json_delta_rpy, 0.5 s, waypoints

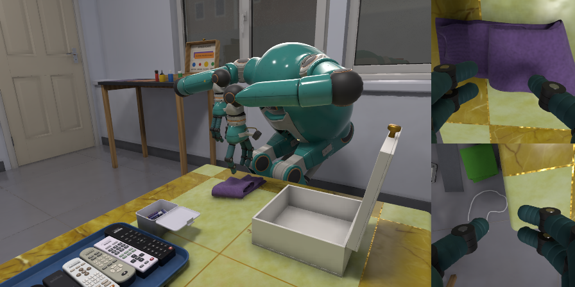R 416 16 128, 0 0 -100, 94 33 0, 27, tips 0 -22 145, 12 22 146, -12 21 146. L 483 238 86, -9 -5 -100, 92 37 -10, 47, tips 0 32 145, 12 -31 146, -12 -31 146. Base. Camera 965 977 413, -45 -85 -27, -88 48 -3

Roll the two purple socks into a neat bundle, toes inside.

{"right": {"position": {"x": 0.0, "y": 0.1, "z": -0.5}, "thumb": {"thumb_x": 0.0, "thumb_y": -0.2, "thumb_z": -0.2}, "index": {"index_x": 0.0, "index_y": -0.2, "index_z": -0.1}, "middle": {"middle_x": 0.0, "middle_y": 0.6, "middle_z": 0.0}}, "left": {"position": {"x": 97.9, "y": 47.5, "z": 1.5}, "rotation": {"roll": -4.3, "pitch": 10.6, "yaw": 11.5}, "thumb": {"thumb_x": 0.0, "thumb_y": 0.1, "thumb_z": 0.0}, "index": {"index_x": 0.0, "index_y": 0.2, "index_z": -0.1}, "middle": {"middle_x": 0.0, "middle_y": 0.8, "middle_z": 0.0}}, "base": {"forward": -0.1, "left": 0.1, "turn_left": 0.0}}
